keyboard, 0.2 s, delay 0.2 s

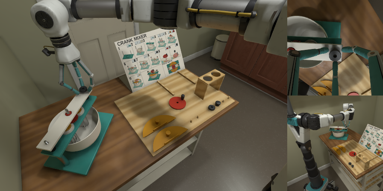R -282 420 486, 0 100 0, 63 0 78, 40, tips 0 -26 199, 23 13 200, -22 13 200. Base. Camera 616, -3 70 72, 100 5 0

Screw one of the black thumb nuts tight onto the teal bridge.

> q24 x1
